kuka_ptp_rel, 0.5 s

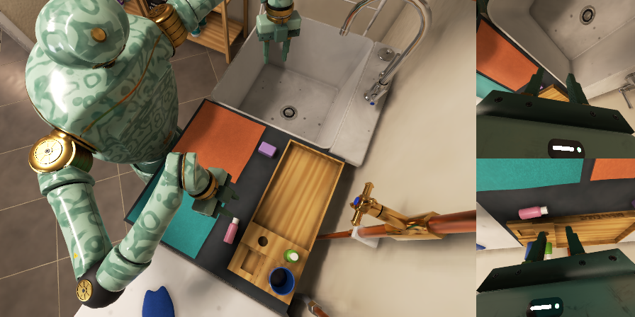R joints 99 40 -68 123 114 -127 113, 525 -149 111, 47 2 -89, -12 99 -4, 38. L joints 124 67 -78 114 157 -129 43, 454 298 189, 10 -15 -98, 82 57 0, 45. Torso joints 201. Base. Camera 603 -226 745, -18 30 -94, 90 44 -3

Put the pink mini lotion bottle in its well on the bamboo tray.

R: PTP_REL {A1 5.57, A2 -6.68, A3 -8.22, A4 -14.56, A5 18.79, A6 -12.34, A7 -24.24}
R: GRIP(38.7)
L: PTP_REL {A1 0.04, A2 0.01, A3 0.00, A4 0.09, A5 0.03, A6 0.00, A7 0.07}
